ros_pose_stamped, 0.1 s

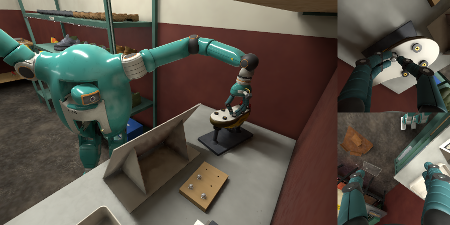R 365 -306 468, 0 0 -100, 0 100 0, 126, tips 0 -75 146, 12 74 147, -12 74 147. L 173 716 200, 0 0 -100, -6 -100 0, 11, tips 0 16 145, 12 -12 146, -12 -13 146. Base. Camera 850 334 600, -86 8 -51, 7 100 4
right_pose: {position: {x: 0.3648, y: -0.3059, z: 0.4675}, orientation: {x: 0.000, y: 1.000, z: 0.000, w: 0.001}}
right_gripper: {position: 0.1261}
right_thumb: {thumb_x: 0.0000, thumb_y: -0.0749, thumb_z: 0.1456}
right_index: {index_x: 0.0115, index_y: 0.0736, index_z: 0.1467}
right_middle: {middle_x: -0.0115, middle_y: 0.0736, middle_z: 0.1467}
left_pose: {position: {x: 0.1733, y: 0.7163, z: 0.1998}, orientation: {x: 1.000, y: -0.028, z: -0.002, w: 0.002}}
left_gripper: {position: 0.0113}
left_thumb: {thumb_x: 0.0000, thumb_y: 0.0161, thumb_z: 0.1453}
left_index: {index_x: 0.0115, index_y: -0.0117, index_z: 0.1458}
left_middle: {middle_x: -0.0115, middle_y: -0.0128, middle_z: 0.1462}
base: {forward: 0.0000, left: 0.0000, turn_left: 0.000}

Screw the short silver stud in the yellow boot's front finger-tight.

left_pose: {position: {x: 0.1734, y: 0.7163, z: 0.2000}, orientation: {x: 0.976, y: 0.217, z: -0.001, w: 0.002}}
left_gripper: {position: 0.0260}
left_thumb: {thumb_x: 0.0000, thumb_y: 0.0237, thumb_z: 0.1448}
left_index: {index_x: 0.0115, index_y: -0.0222, index_z: 0.1463}
left_middle: {middle_x: -0.0115, middle_y: -0.0203, middle_z: 0.1462}
base: {forward: 0.0000, left: -0.0001, turn_left: 0.000}
